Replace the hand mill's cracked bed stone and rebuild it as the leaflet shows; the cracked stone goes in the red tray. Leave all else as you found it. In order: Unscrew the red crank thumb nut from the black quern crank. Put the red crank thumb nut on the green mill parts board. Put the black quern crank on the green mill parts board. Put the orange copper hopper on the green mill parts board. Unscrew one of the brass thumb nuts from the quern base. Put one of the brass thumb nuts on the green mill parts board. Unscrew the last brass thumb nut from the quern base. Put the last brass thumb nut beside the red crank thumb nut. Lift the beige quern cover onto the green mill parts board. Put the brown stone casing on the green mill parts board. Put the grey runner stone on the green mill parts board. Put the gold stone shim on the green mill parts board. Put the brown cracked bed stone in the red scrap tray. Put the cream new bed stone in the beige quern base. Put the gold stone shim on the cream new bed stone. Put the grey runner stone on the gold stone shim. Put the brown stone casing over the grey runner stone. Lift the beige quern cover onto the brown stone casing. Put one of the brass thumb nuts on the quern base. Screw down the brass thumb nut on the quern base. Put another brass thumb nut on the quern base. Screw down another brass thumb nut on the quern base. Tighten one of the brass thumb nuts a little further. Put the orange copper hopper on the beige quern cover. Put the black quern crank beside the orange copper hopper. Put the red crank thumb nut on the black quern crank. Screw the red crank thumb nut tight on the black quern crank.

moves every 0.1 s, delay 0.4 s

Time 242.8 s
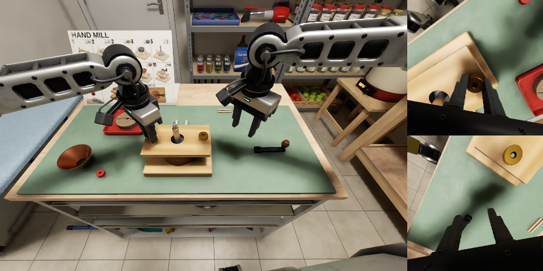C549 R528586329500600500430500571044e595522304 L461594329500600500423500564037e401538289 E492549

L500500500500445500500
L500500500500445500500
L500500500500445500500e501499501
L500500500500445500500
L500500500500445500500
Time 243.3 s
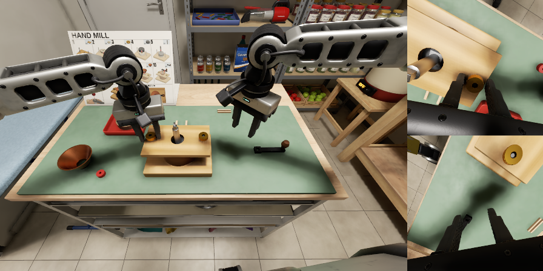C549 R528586329500600500430500571044e595522304 L461595329500600500409500458036e401539289 E492549

L500500500500445500500
L500500500500445500500
L500500500501445500500
L500500500501445500500
L500500500500445500500
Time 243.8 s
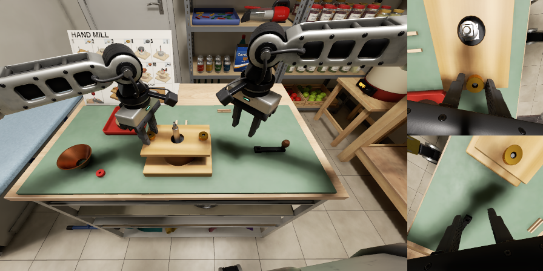C549 R528586329500600500430500571044e595522304 L461594329500600500490500401036e401539289 E492549

L500500500500445500500
L500500500500445500500
L500500500500445500500e500500500
L500500500500445500500
L500500500500445500500
